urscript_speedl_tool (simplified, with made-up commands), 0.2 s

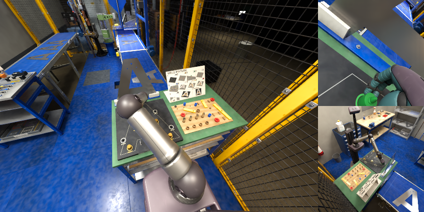R -164 713 677, 0 100 0, -30 0 95, 19, tips 14 29 124, 23 63 126, 5 63 125, -10 43 56, -22 42 51. Base. Camera 758, 0 72 69, 100 0 0

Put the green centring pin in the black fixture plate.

speedl(in_tool([0.000, 0.000, 0.000, 0.00, 0.00, 0.00]), a=5)
rq_move(242)
set_thumb([-0.018, -0.113, 0.054])
set_index([0.008, 0.066, 0.030])
set_middle([0.000, 0.051, 0.028])
set_ring([0.000, 0.000, 0.000])
set_little([0.000, 0.000, 0.000])
set_base([0.000, 0.000, 0.00])
